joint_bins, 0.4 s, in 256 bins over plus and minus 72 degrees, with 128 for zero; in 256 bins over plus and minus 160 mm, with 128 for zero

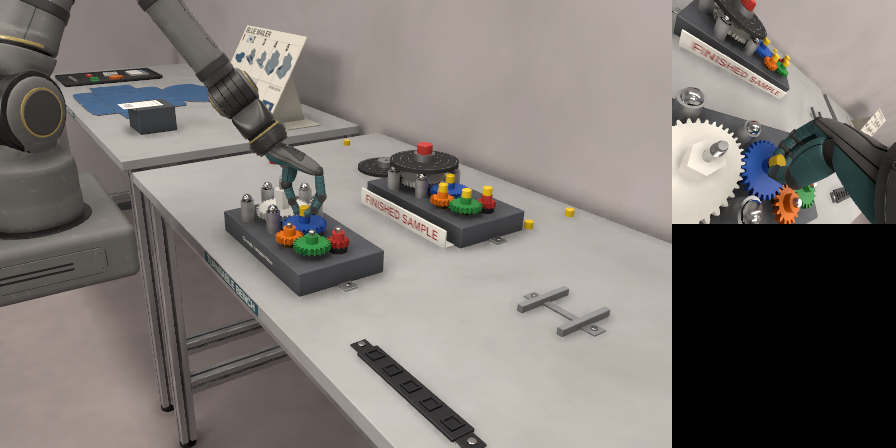R joints -36 23 -42 130 -70 10 104, 450 -88 84, -3 -5 -100, 78 -62 1, 8, tips 12 28 104, 18 50 105, 3 47 105. Torso joints 576. Base. Camera 15 -911 457, 47 79 -40, 86 -52 0

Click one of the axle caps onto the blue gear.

128 129 128 128 128 127 129 0 131 139 121 127 121 124 128 125 125 128 128 128 128
